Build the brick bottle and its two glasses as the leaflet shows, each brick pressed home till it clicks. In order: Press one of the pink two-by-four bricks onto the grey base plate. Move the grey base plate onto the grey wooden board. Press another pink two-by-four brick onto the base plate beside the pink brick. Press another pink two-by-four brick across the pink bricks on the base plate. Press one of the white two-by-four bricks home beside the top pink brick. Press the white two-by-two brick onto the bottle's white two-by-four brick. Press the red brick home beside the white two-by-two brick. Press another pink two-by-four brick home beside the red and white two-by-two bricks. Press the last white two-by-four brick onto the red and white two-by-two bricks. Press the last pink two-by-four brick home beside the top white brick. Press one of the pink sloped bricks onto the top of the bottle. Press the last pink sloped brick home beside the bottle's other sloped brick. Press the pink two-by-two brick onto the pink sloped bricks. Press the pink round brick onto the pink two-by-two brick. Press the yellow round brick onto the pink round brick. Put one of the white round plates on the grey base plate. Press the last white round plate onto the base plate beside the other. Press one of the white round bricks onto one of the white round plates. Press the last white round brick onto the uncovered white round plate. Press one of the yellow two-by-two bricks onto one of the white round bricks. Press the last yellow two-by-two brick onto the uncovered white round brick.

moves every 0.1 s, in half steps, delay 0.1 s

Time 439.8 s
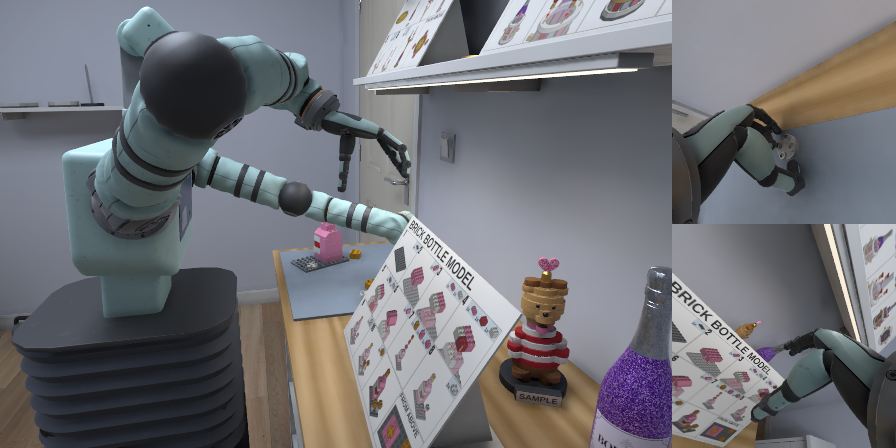C517 R511532414521595476597476492081t513490603i518589604m503589605e464499352 L556625521500600499432499426028t513489590i513432591m505464563e469565524

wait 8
L496498501502500499500
L496500499
L496500499
L496500499
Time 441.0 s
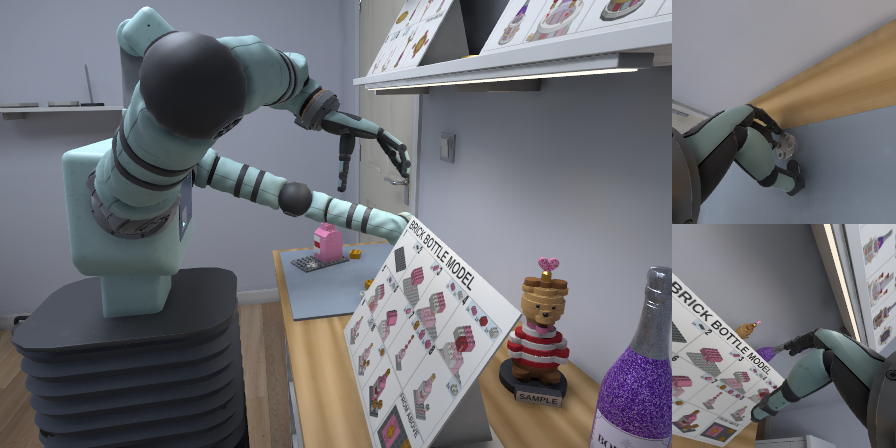C517 R511532414521595476597476492081t513490603i518589604m503589605e464499352 L556626521500600500432500426028t513489590i513432591m505464563e469565523

hold
L496498501
hold
hold
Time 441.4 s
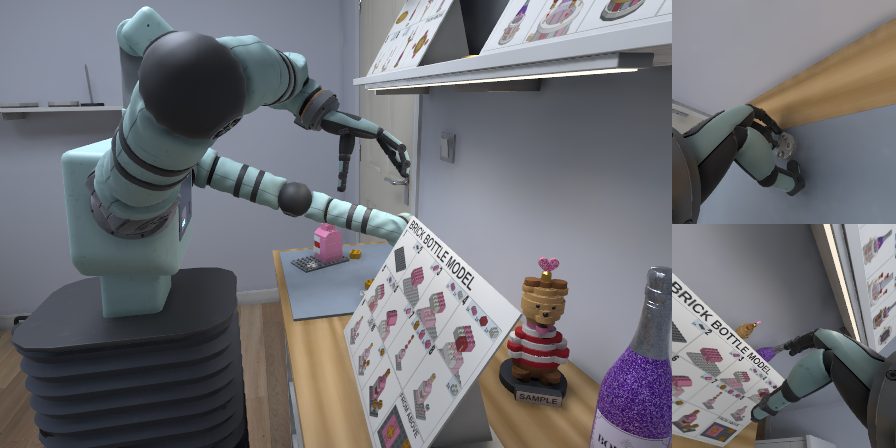C517 R510532414521595476597476492081t513490603i518589604m503589605e464499353 L556626521500600500432500426028t512489590i513433591m505464563e469565523

Lt501498500i500503500
Lt501495500i500505500
hold
Li501505500
Lt500498500i500505500
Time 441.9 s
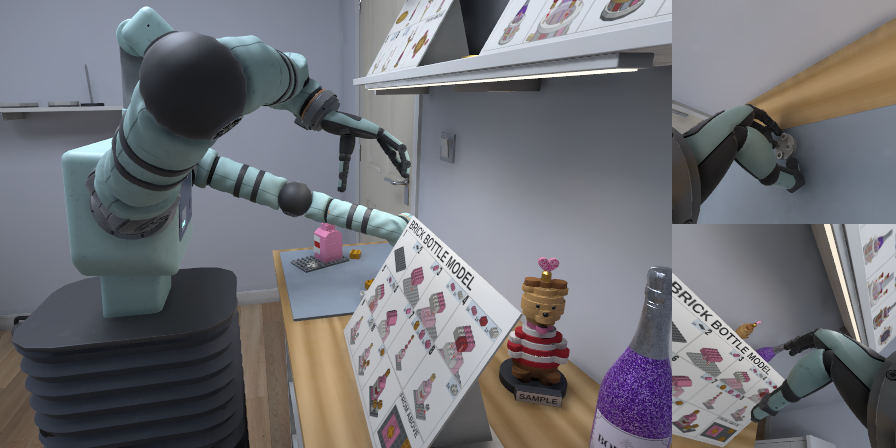C517 R511532414521595476597476492081t513490603i518589604m503589605e464499353 L556626521500600500432500426022t513485590i514437591m505464563e469565523

hold
Lt500499500i500502501
Lt501498500
hold
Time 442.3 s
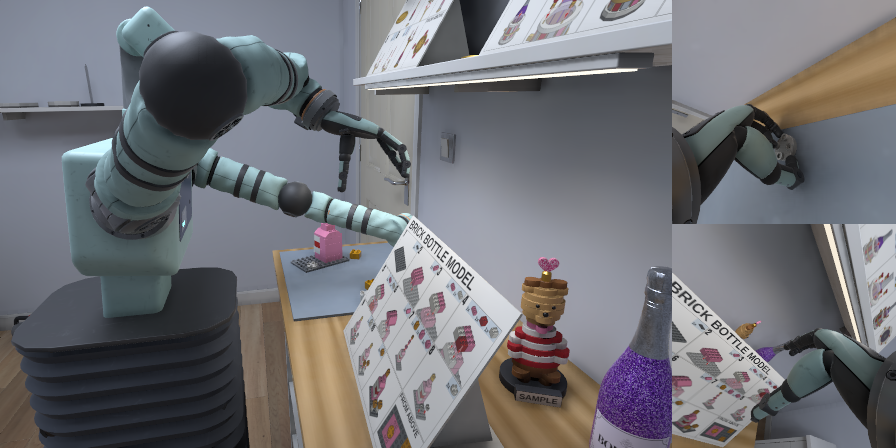C517 R511532414521595476597476492081t513490603i518589604m503589605e464499353 L556626521500600500432500426018t513483590i514440591m505464563e469565523

Li500502499m500500499
Lt500498499i501504499m500500497
hold
Lt500497499i501504499m500500497
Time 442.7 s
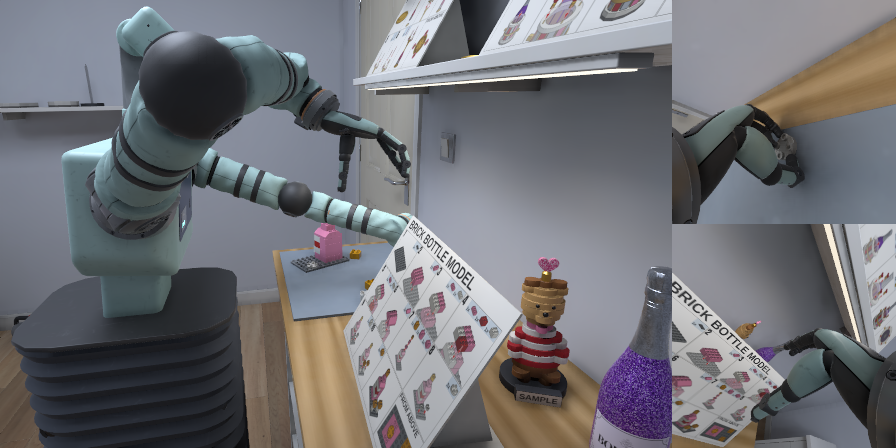C517 R511532414521595476597476492081t513490603i518589604m503589605e464499353 L556626521500600500432500426017t514482590i514441591m505464561e469565523

L496492501i500504499m500500497
L496486501
L496482501m500500497
L494480502
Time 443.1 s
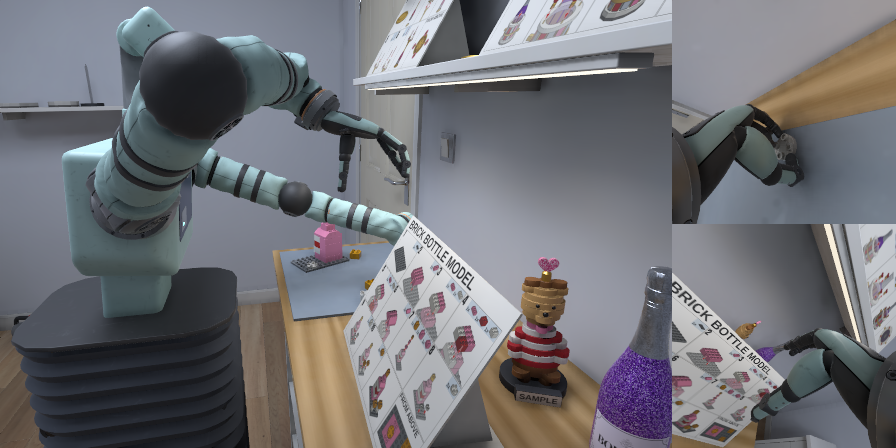C517 R511532414521595476597476492081t513490603i518589604m503589605e464499352 L556625521500600500432500426016t514481590i514441591m505464557e469565524

L494478502t499498499m500500498
L494480502m500499499
L496486501
Lt500499499i501503499
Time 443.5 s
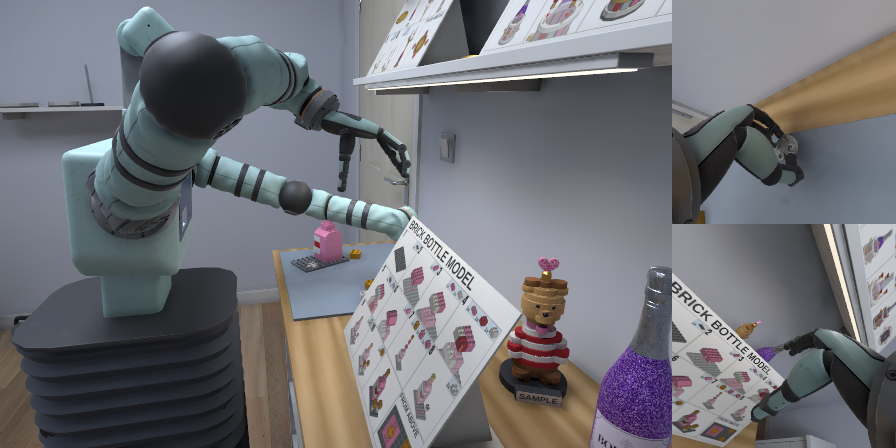C517 R511532414521595476597476492081t513490603i518589604m503589605e464499352 L556621521500600500432500426016t514481591i514441591m505463555e469565526

Lm500500501
hold
Lm500500502
hold
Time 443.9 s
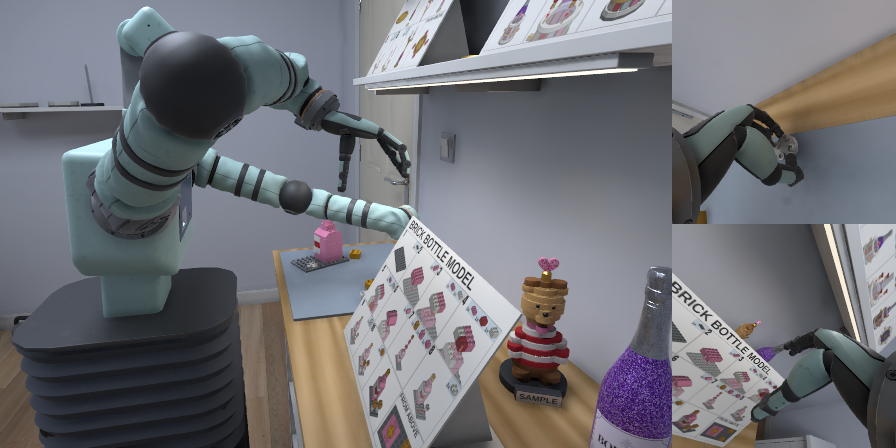C517 R511532414521595476597476492081t513490603i518589604m503589605e464499352 L556621521500600500432500426016t514481590i515441591m505463557e469565526

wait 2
Lm500500499
L494496500
L482484502499502498500
L465468504499504498500
L454466508498514501500e475520577
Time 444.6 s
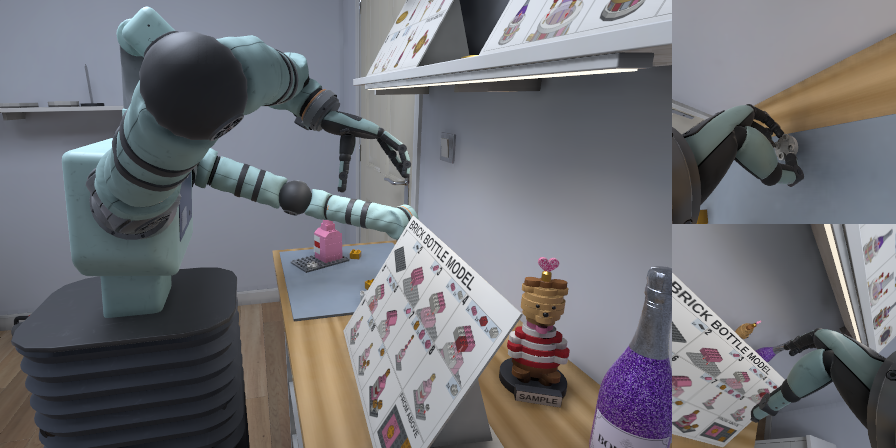C517 R511532414521595476597476492081t513490603i518589604m503589605e464499352 L554619521501600500432500427016t514481590i515441591m505463556e467568534

L448474508499526503500
L445482507501530502500
L444486505500530500500
L444490505498532501500
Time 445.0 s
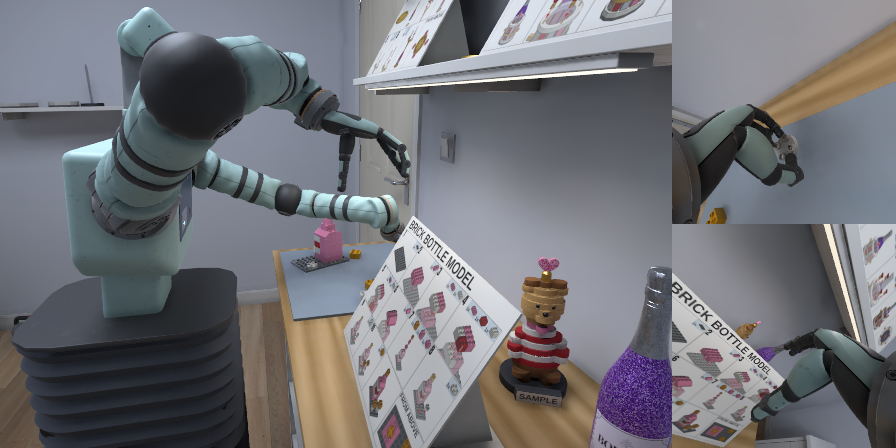C517 R510532414521595476597476492081t513490603i518589604m503589605e464499352 L543614522501600500419501441016t514481590i515442591m505463556e459572550

L444494503499532503500
L442494504501532502500e461500557
L443494506499532503500
L443496508499532503500
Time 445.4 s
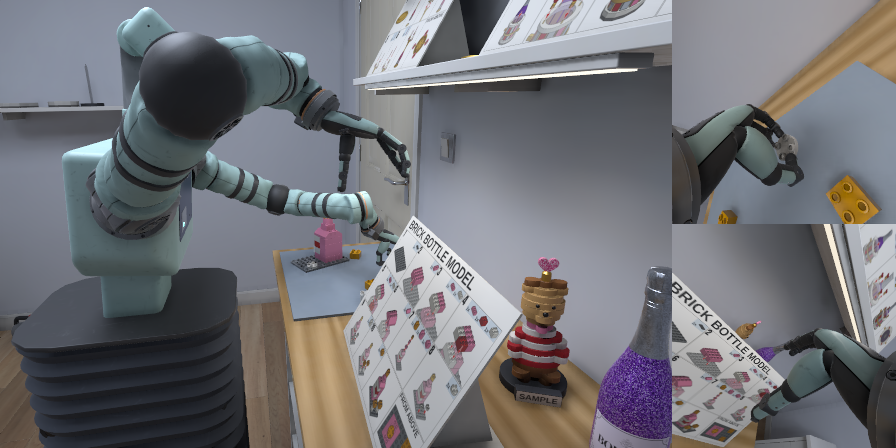C517 R511532414521595476597476492081t513490603i518589604m503589605e464499352 L531613523501600500408501462016t514481590i515442591m505463556e449573563

L445498507498532501500
L445500507498532501500
L443502506501532502500
L443500506501532502500
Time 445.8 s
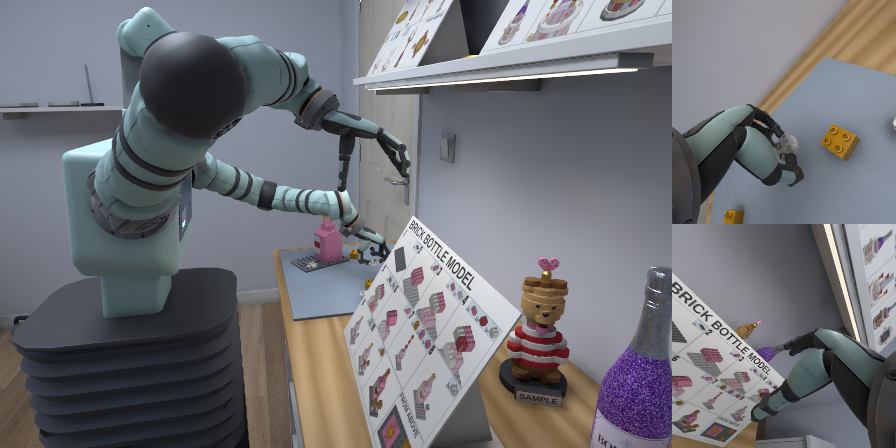C517 R510532414521595476597476492081t513490603i518589604m503589605e464499352 L521613524501600500402501482016t514481590i515442591m505463556e442573571

L445498507498532501500
L448496508498532501500
L446498509501532502500
L446498509501530502500
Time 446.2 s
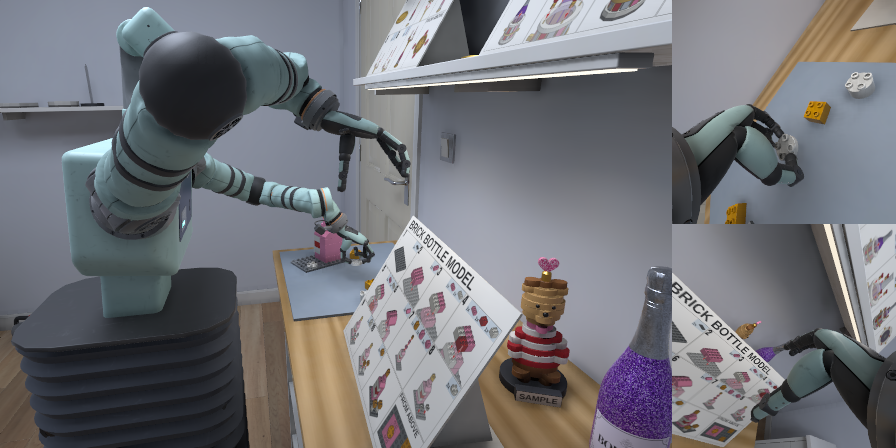C517 R510532414521595476597476492081t513490603i518589604m503589605e464499353 L508613526501600500400501509016t514481590i515442591m505463556e429569581

L446498509498530501500
L444498510498532501500
L443498512500532500500
L445498513501532502500i500502500m500500501
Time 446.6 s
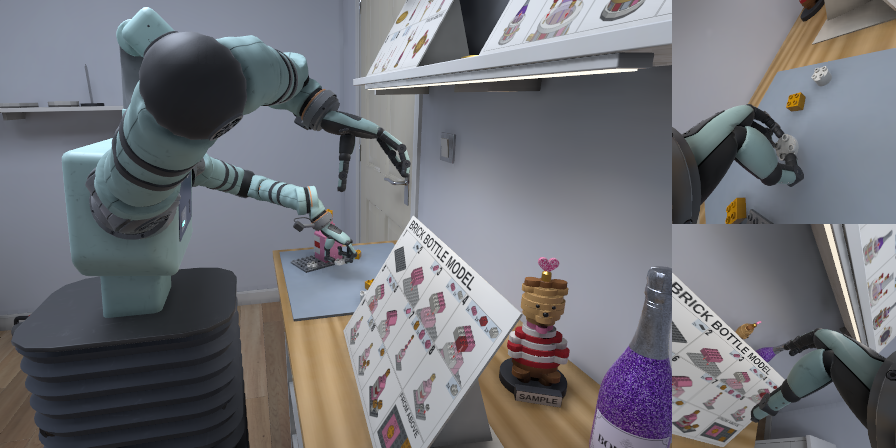C517 R510532414521595476597476492081t513490603i518589604m503589605e464499353 L496614528501600500405501532016t514481590i515442591m505463556e419564588

L448498515499532503500
L449500518498532501500
L450500520500532500500
L452498526501532502500t499500500m500500501
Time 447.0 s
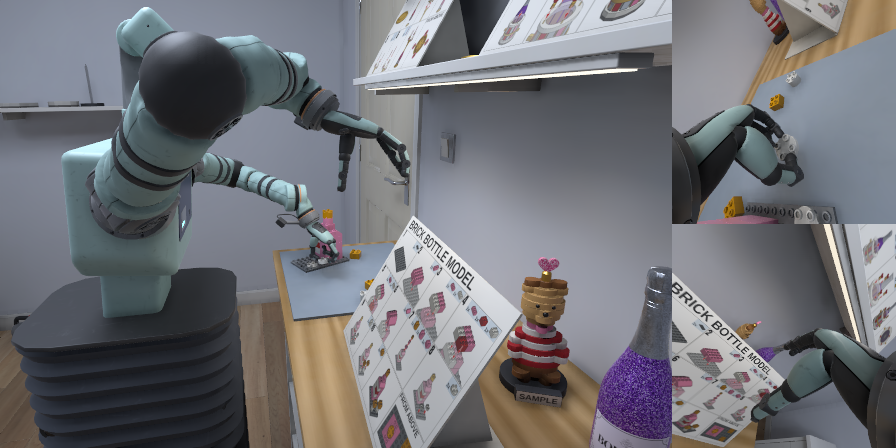C517 R510532414521595476597476492081t513490603i518589604m503589605e464499353 L485614532501600500415500553016t514481590i515442591m505463557e409555593

L454498531499532503500i500501500
L460498536498532501500m500501502
L466498540500532500500
L470498547500528500500m500500502
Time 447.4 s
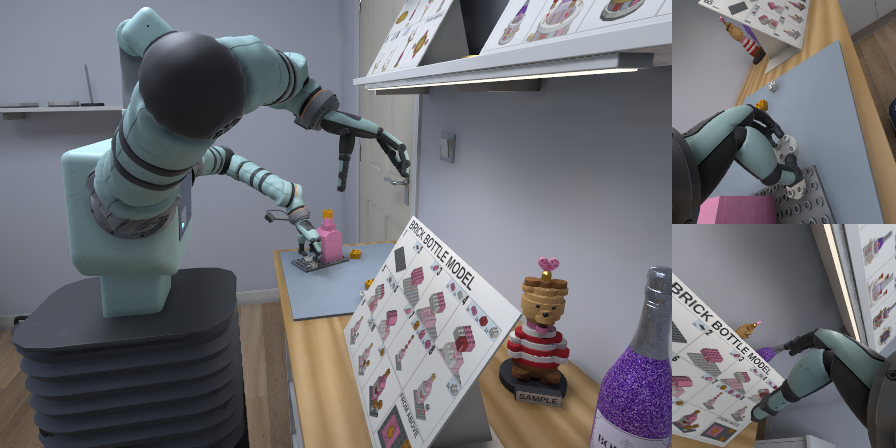C517 R510532414521595476597476492081t513490603i518589604m503589605e464499353 L475614539500600500431500572016t513481591i514442591m505463559e402546595

L474500552500524500500
L476508562501516502500t501501500
L475516573m500500501
L481520564500502500500
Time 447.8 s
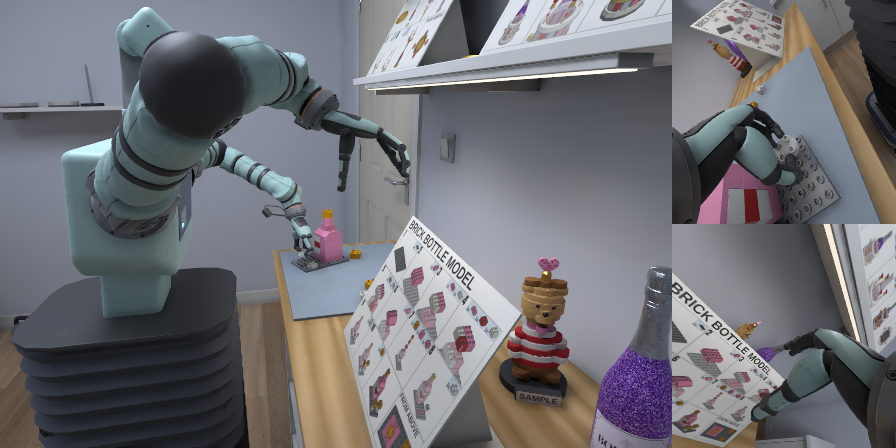C517 R510532414521595476597476493081t513490603i518589604m503589605e464499353 L470616552500600500442500582017t513482591i515442591m505463560e396541595

L492520548t500498500i499498500m500500502
L496514525
L498504507
hold
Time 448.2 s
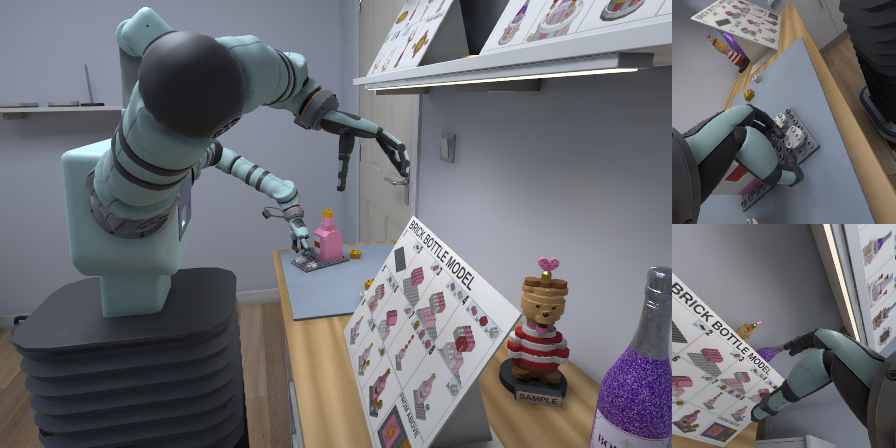C517 R510532414521595476597476493081t513490603i518589604m503589605e464499353 L468620561500600499443501582016t514481591i514441591m505463562e394542595

hold
hold
hold
L499496498
L501496497
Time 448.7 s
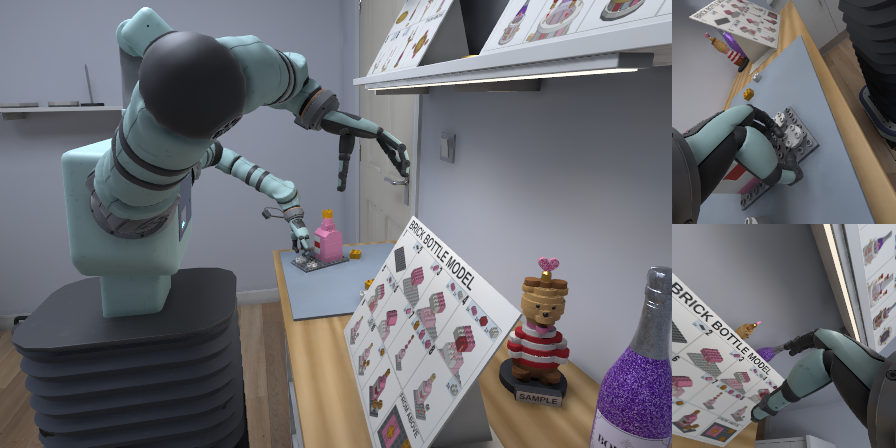C517 R510532414521595476597476493081t513490603i518589604m503589605e464499353 L468620561500600500442500582016t514480591i514441591m505463562e395542595

hold
hold
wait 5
L500498489500498500500t500501500i500499500
L501498480500494500500t499507500i499494500
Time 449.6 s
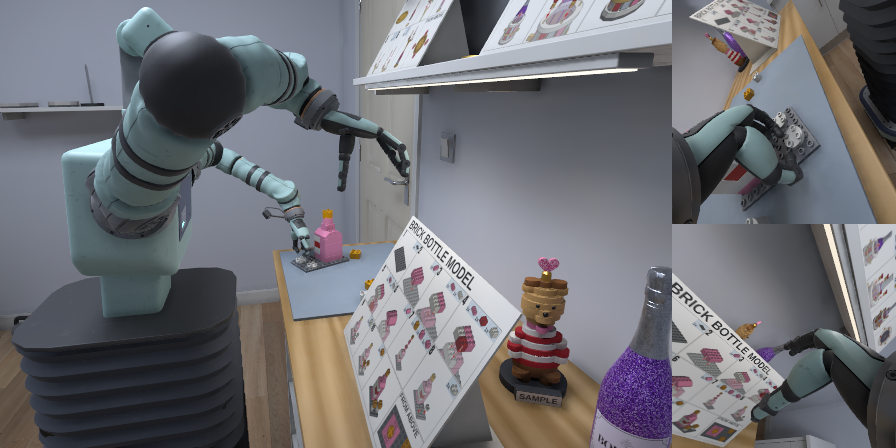C517 R510532414521595476597476492081t513490603i518589604m503589605e464499353 L469620561500600500442500582016t514480591i514441591m505463562e395542595

L500498477500494500500t499508500i499493500
L499502479502494499500
L500504487
L498506494
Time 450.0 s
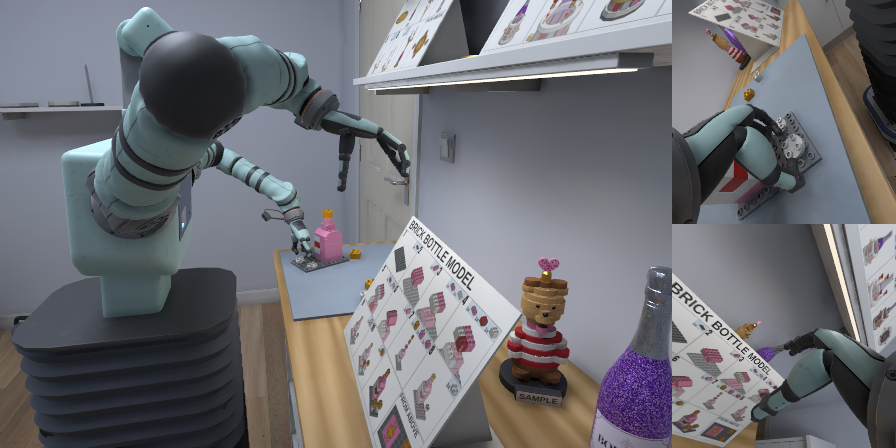C517 R510532414521595476597476492081t513490603i518589604m503589605e464499353 L469620557500600500439500579026t513487591i513434591m505463562e396543595

L499504498
L500502500
L500504500
L497506499
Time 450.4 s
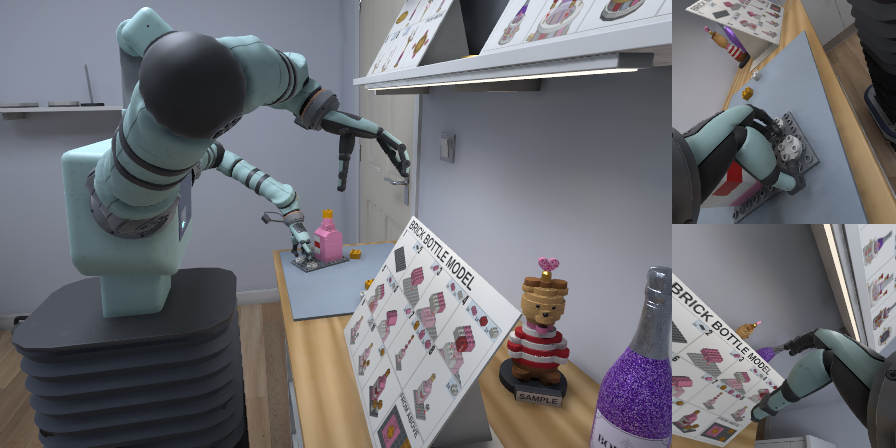C517 R510532414521595476597476493081t513490603i518589604m503589605e464499353 L469622556500600500439499579027t513488591i513433591m505463562e396544595

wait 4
L499498498
hold
hold
hold
L497498499498500501500
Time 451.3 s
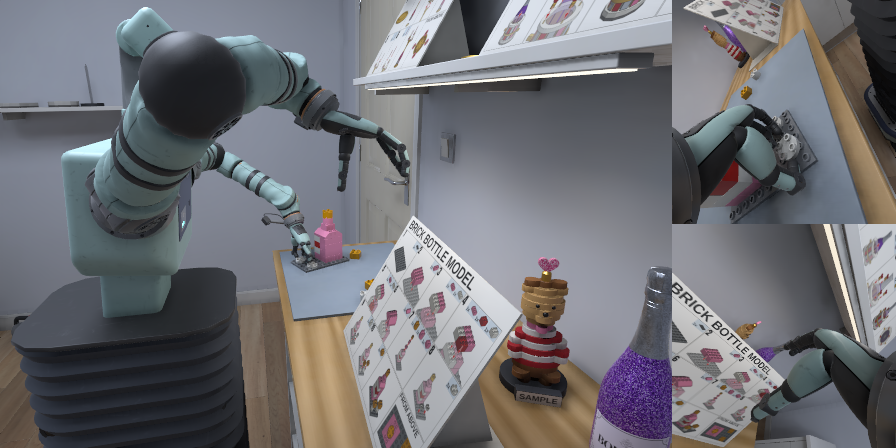C517 R510532414521595476597476492081t513490603i518589604m503589605e464499353 L469623556500600500439500579027t513488591i513434591m505463562e396545595

L497500497
L497502499
L497504499
hold
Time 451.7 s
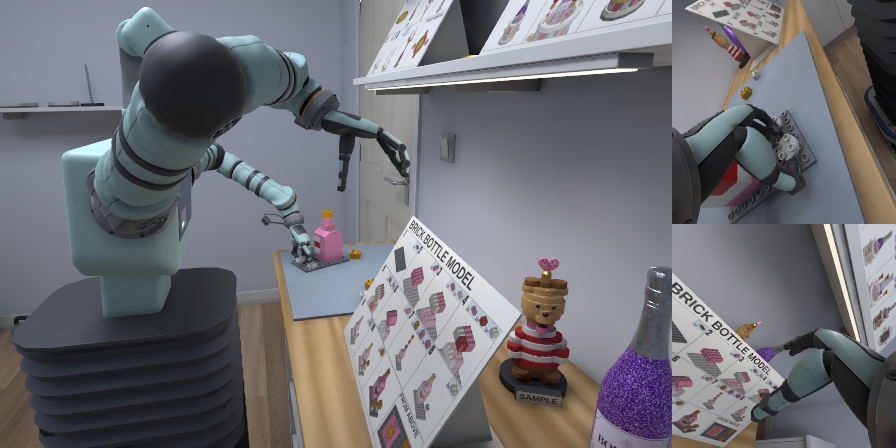C517 R510532414521595476597476492081t513490603i518589604m503589605e464499353 L469623556500600499439500579027t513488591i513434591m505463562e396545595

Li500499501
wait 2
Lt501495500i501504501
hold
Li501505501
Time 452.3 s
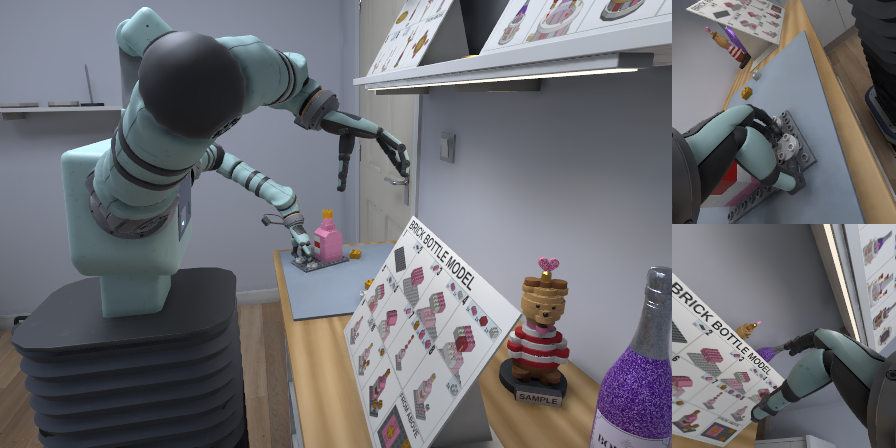C517 R510532414521595476597476492081t513490603i518589604m503589605e464499353 L469623556500600499439501579024t513486591i514436591m505463562e396546595

Lt500498500i500504500
hold
Lt500498500
Lt500498500
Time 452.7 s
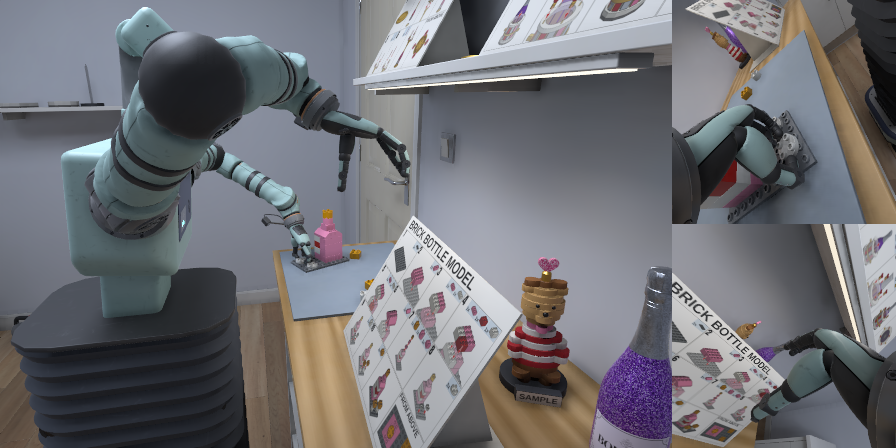C517 R510532414521595476597476492081t513490603i518589604m503589605e464499353 L469623556500600499439501579020t514483591i514439591m505463562e396546595

Lt500500499i500501500
Lt500498499i500504499m500500498
Lm500500497
Li501505499
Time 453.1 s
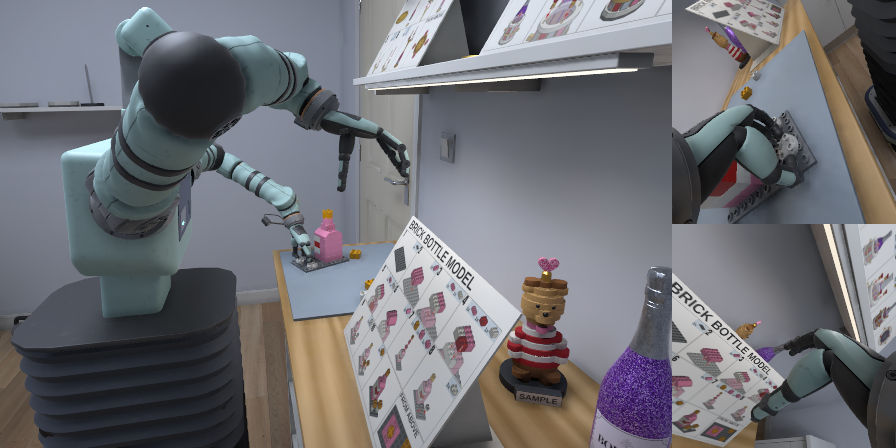C517 R510532414521595476597476492081t513490603i518589604m503589605e464499353 L469623556500600499439501579018t513482590i514440591m505463561e396546595

Lt500497500m500500497
hold
Li500503500m500500497
hold
Lt501497499m500500497
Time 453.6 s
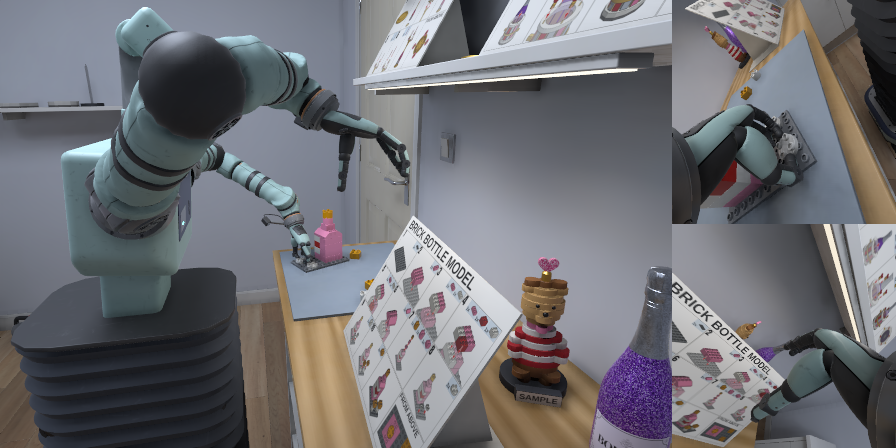C517 R510532414521595476597476492081t513490603i518589604m503589605e464499353 L469623556500600499439500579016t513481590i514441591m505463557e396545595

hold
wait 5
L497498499
L497496499
L500492500
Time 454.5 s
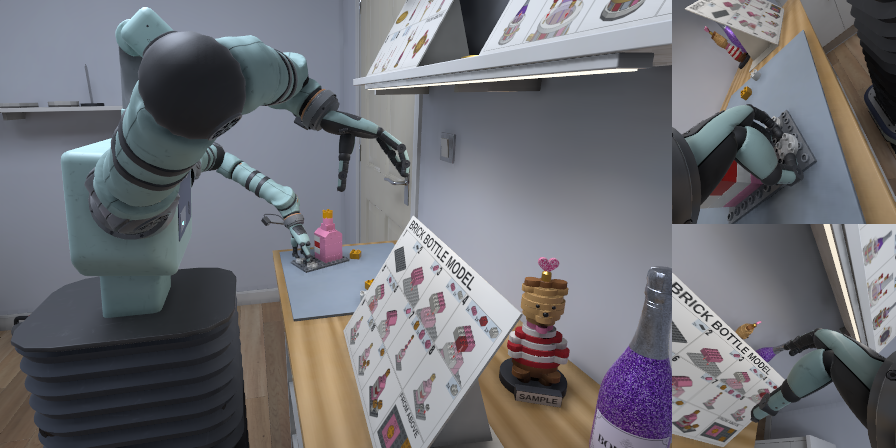C517 R510532414521595476597476492081t513490603i518589604m503589605e464499353 L469623556500600499439500579016t514480590i514441591m505463554e396545595

L500490500
L497490499t500499500
L497492499m500500501
L497494499t499500500i500502499
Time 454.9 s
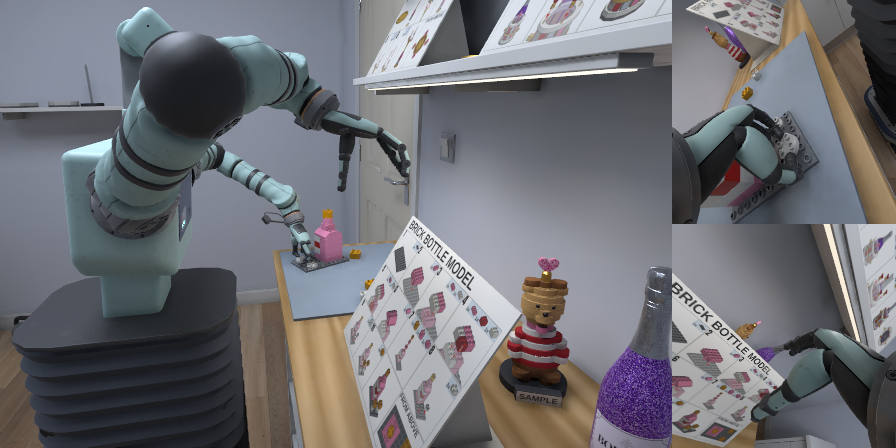C517 R510532414521595476597476492081t513490603i518589604m503589605e464499353 L469622556500600500439500579016t514480590i514441591m505463554e396544595

Lm500500502
Li500501500m500500503
Lm500500503
Lt500501500
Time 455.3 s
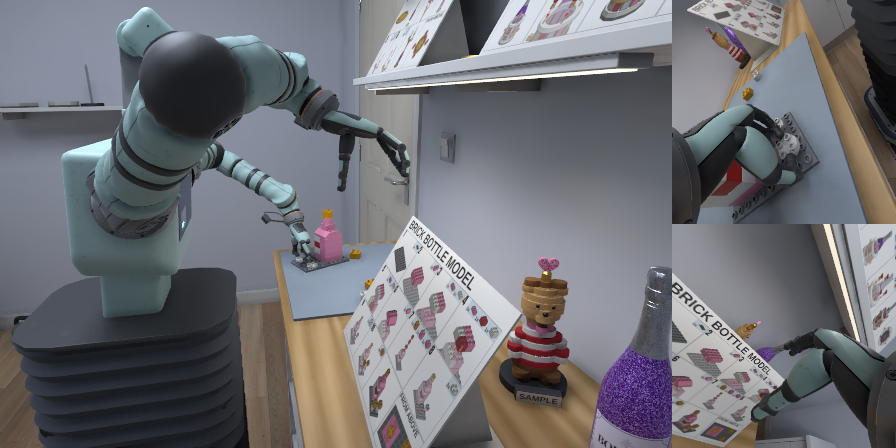C517 R510532414521595476597476492081t513490603i518589604m503589605e464499353 L469622556500600500439500579016t514481591i514441591m505463557e396544595

Lm500500502
Lt500499500
Li500499500m500500504
hold
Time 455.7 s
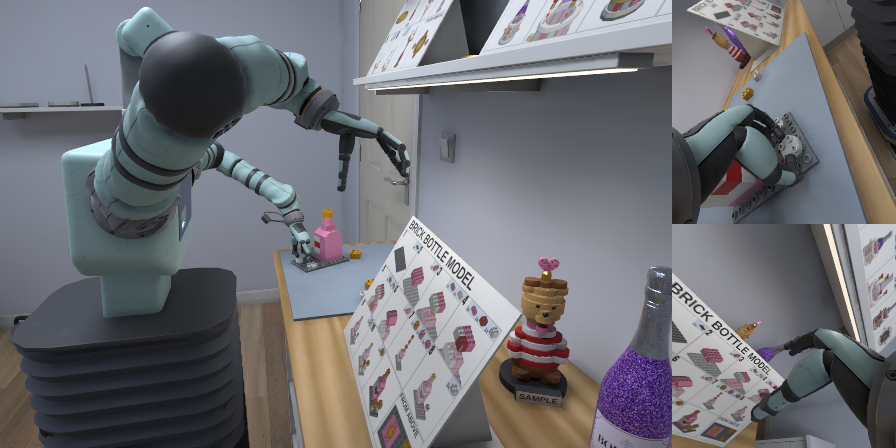C517 R510532414521595476597476492081t513490603i518589604m503589605e464499353 L469622556500600500439500579016t514481591i514442591m505463559e396544595

hold
L499496503500508500500
L498496507502516499500
L497496510502512499500
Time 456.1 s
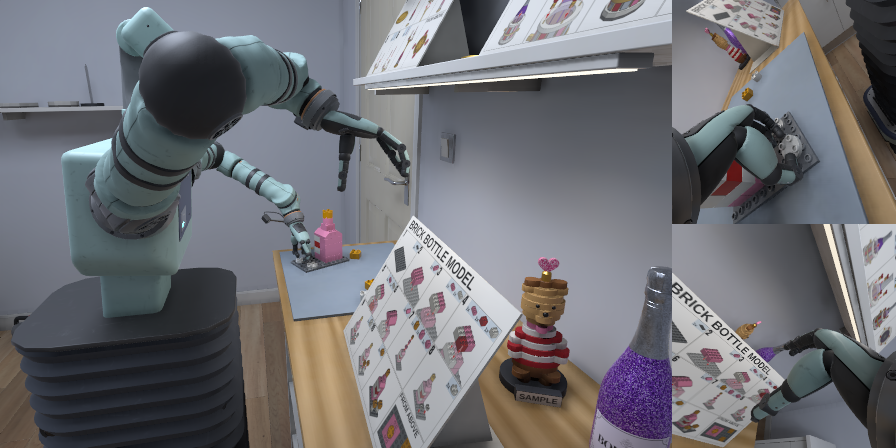C517 R510532414521595476597476492081t513490603i518589604m503589605e464499353 L469622557499600500442500581015t514480590i514441592m505463562e396545595

L498496511
L498498511
L498498511
L499496509
